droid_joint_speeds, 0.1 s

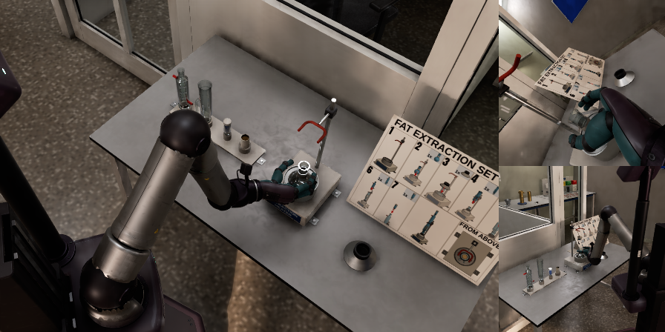R joints -36 49 -2 115 38 -67 80, 592 227 144, 80 58 -16, 58 -81 -7, 58, tips 15 10 124, 23 83 126, 7 83 125, -10 41 65, -22 40 59. Torso joints 525. Camera 186 -461 1313, 20 53 -83, 95 -30 3

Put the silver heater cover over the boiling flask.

[0.01, -0.14, 0.00, 0.32, -0.06, -0.14, 0.12, 0.36, 0.000, 0.000, 0.000, 0.000, 0.000, 0.000, 0.000, 0.011, 0.000, 0.000, -0.010, 0.007, 0.000, 0.000, 0.000, 0.000]
